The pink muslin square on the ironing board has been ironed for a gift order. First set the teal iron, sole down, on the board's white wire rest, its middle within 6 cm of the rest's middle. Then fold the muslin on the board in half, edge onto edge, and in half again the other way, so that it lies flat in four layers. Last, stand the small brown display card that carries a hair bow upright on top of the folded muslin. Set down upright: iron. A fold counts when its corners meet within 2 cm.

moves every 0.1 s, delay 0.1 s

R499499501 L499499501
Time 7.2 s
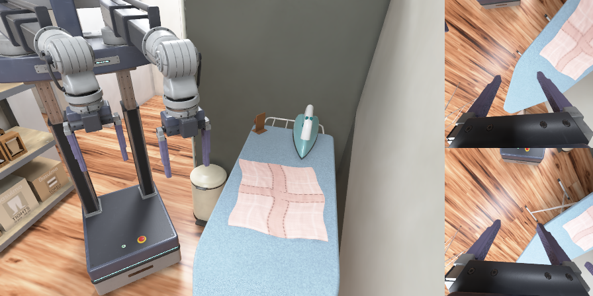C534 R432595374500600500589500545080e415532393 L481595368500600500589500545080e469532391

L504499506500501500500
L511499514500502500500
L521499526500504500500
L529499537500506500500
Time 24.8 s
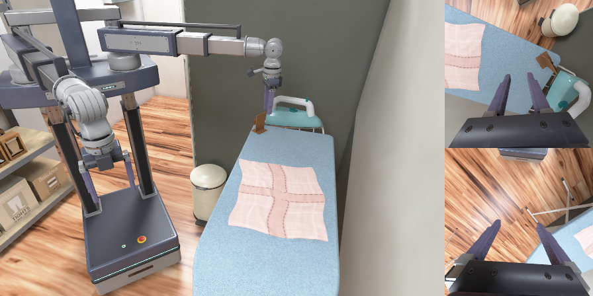C534 R432620374500600500589500545080e415558393 L546620494500600500482500598033e523558502

L463499457500489500496
L463499458499489500500
L463499458499490500497
L467499464499491500500
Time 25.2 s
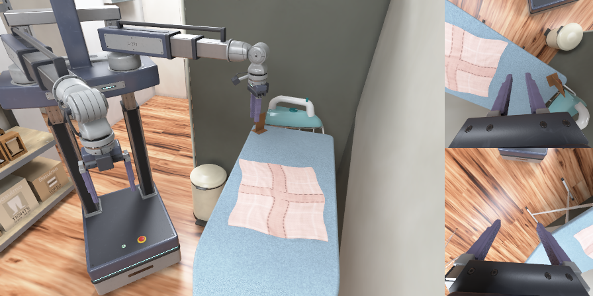C534 R432620374500600500589500545080e415558393 L530620477501600500467500594025e509558488

L473499470500492500500
L480499478500494501500
L486499484500496501500
L492499491499498500500
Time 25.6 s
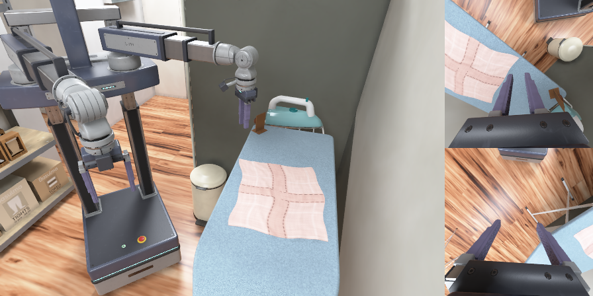C534 R432620374500600500589500545080e415558393 L520620465500600501457499590025e499558478

hold
hold
hold
hold
L499499500
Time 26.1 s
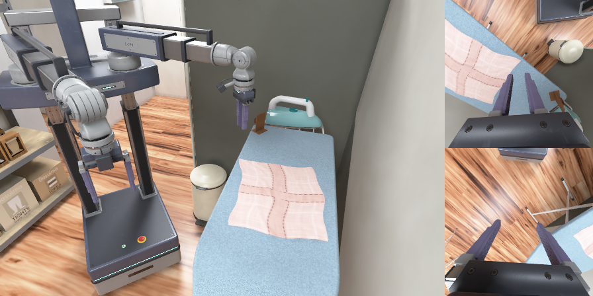C534 R432620374500600500589500545080e415558393 L519620464500600500456500590025e497558476

R499502500e500503500 L499502500e500503499
R499508500e500509500 L499508500e500509499
R499516500e500517500 L499516500e501517499
R499523500e500522500 L499522500e501522499
R500528500e500524500 L499528500e501524499
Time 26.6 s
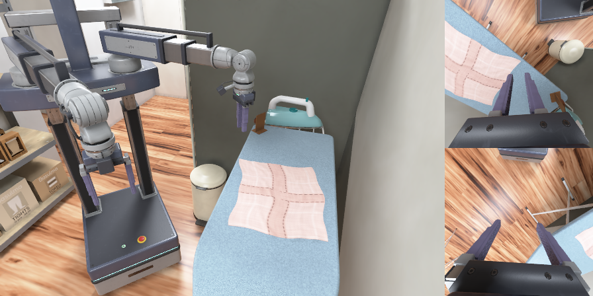C534 R432625374500600500589500545080e415564393 L519625464500600500457500590025e497564476

R500529500e500523500 L500529500e501523499
R499529500e500523500 L500529500e501523499
R499530500e500523501 L499530500e501523500
R499529500e500523500 L499528500e500523500
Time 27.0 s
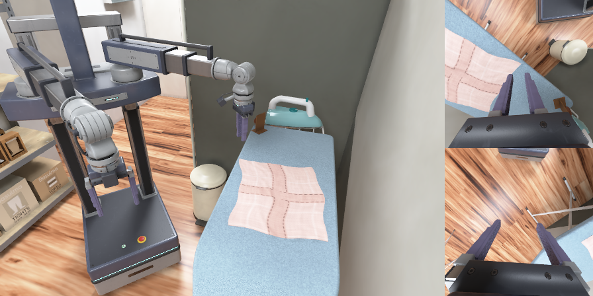C534 R432634374500600500589500545080e415571393 L519634464500600500457500590025e497571476

R499529500e500523500 L499529500e500523500
R499529501e500523501 L499529500e501523499
R499529500e500523500 L499528500e500523500
R500528500e500523500 L499528500e501523500
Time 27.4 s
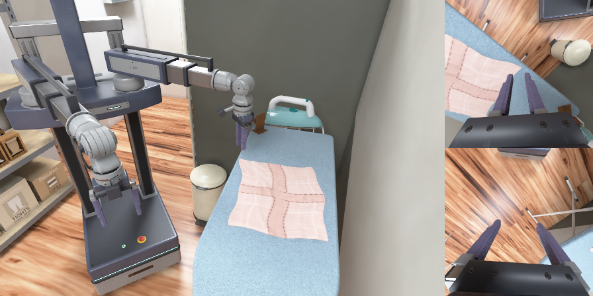C534 R431644374500600500589500545080e415581393 L519644464500600500457500590025e497581476

R500529500e500523500 L500529500e501523500
R499527500e500523500 L500527500e501523500
R499522500e500523500 L499522500e501523500
R499514500e500515500 L499514500e500515500
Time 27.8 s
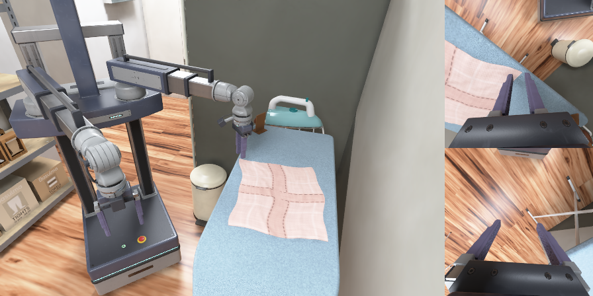C534 R432655374500600500589500545080e415593393 L519655464500600500457500590025e497593476

hold
hold
hold
R500500500 L499500500
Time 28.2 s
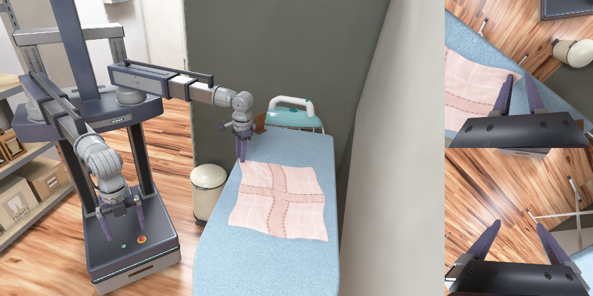C534 R432658374500600500589500545080e415595393 L519658464500600500457500590025e497595476

R500501500
L499500500
hold
hold
hold
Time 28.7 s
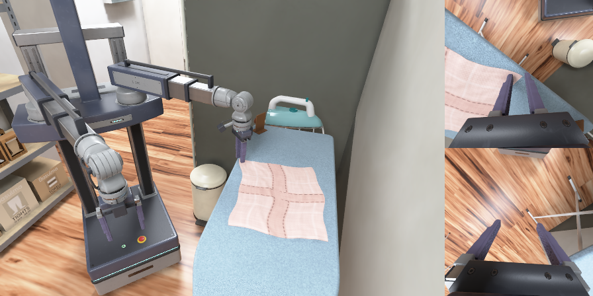C534 R432658374500600500589500545080e415595393 L519658464501600500456501590025e497595476

R499500500 L499500500
R499501500
L499501500
hold
hold
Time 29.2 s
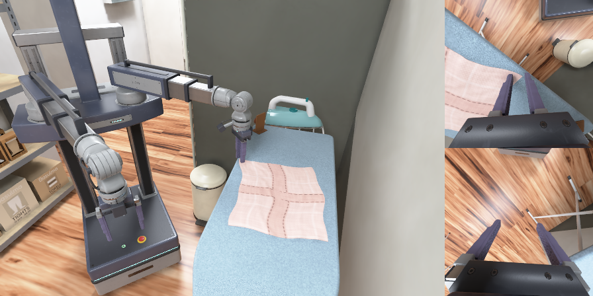C534 R431658374500600500589500545080e415595393 L519658464501600499456501590025e497595476

hold
L500501500501500501475
hold
hold
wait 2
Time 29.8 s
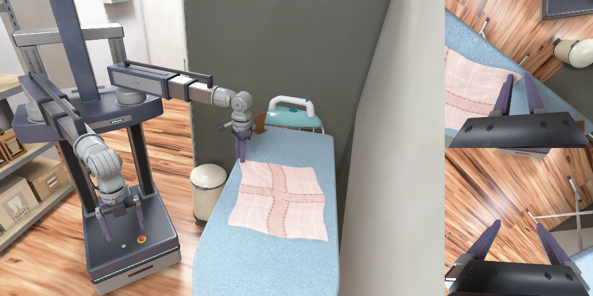C534 R431658374500600500589500545080e415596393 L519658463502600498456503590020e497596477

L497500505503500502500
hold
R501500500
hold
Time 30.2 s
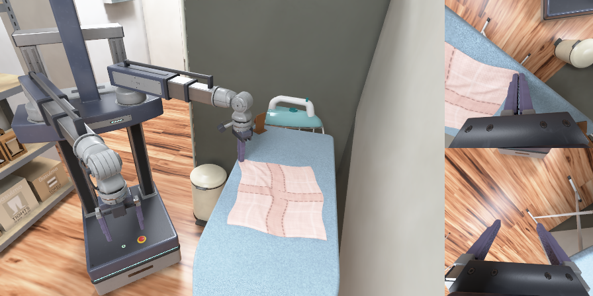C534 R431658374500600500589500545080e415596393 L519658462502600498457503590002e497596476

hold
R501499500
R501494500e500494500 L498495506e500494500
R501486500e500486500 L498486506e500486500
R500478500e500479500 L498478503e500479499
R499476500e500478500 L498476500e501478498
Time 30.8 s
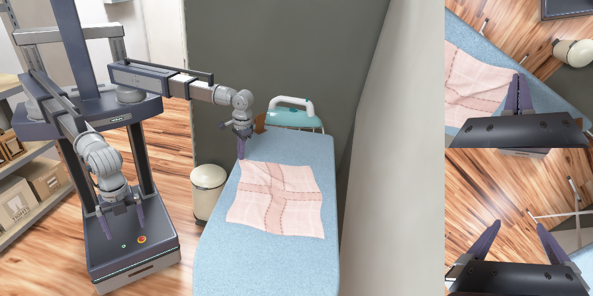C534 R432655374500600500589500545080e415593393 L519655464501600499456501590001e497593477

R499482500e500483500 L499482500e501483499
L500491500
hold
hold
